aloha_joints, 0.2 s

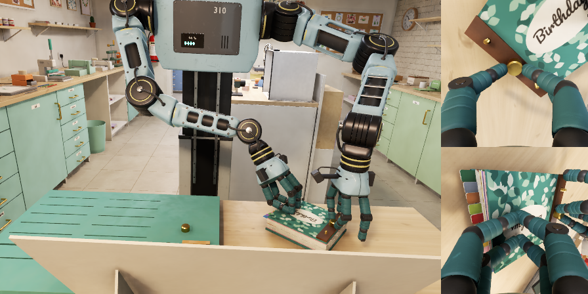R joints 33 -10 -84 66 10 -47 35, 385 240 47, 39 51 -77, 47 61 64, 0, tips 18 -1 127, 19 7 132, -19 8 133, -19 0 128. L joints 61 59 -91 87 -105 64 -146, 456 344 58, -1 0 -100, -100 -5 1, 15, tips 18 16 131, 19 -16 131, -19 -56 131, -19 56 131. Torso joints 835. Base. Camera 1062 39 441, -94 2 -33, 0 100 4
[1.063, 1.037, -1.591, 1.520, -1.825, 1.115, -2.542, 0.14, 0.018, 0.016, 0.131, 0.019, -0.016, 0.131, -0.019, -0.056, 0.131, -0.019, 0.056, 0.131, 0.583, -0.176, -1.462, 1.159, 0.180, -0.821, 0.616, 0.00, 0.018, -0.001, 0.127, 0.019, 0.007, 0.132, -0.019, 0.008, 0.133, -0.019, 0.000, 0.128, 0.835, 0.000, 0.000, 0.000]

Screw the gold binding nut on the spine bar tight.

[1.073, 1.022, -1.598, 1.499, -1.818, 1.107, -2.822, 0.00, 0.018, 0.012, 0.130, 0.019, -0.011, 0.129, -0.019, -0.056, 0.132, -0.019, 0.055, 0.131, 0.582, -0.178, -1.463, 1.149, 0.182, -0.816, 0.614, 0.00, 0.018, 0.016, 0.117, 0.019, -0.029, 0.105, -0.019, -0.029, 0.105, -0.019, 0.028, 0.108, 0.834, 0.000, 0.000, 0.000]
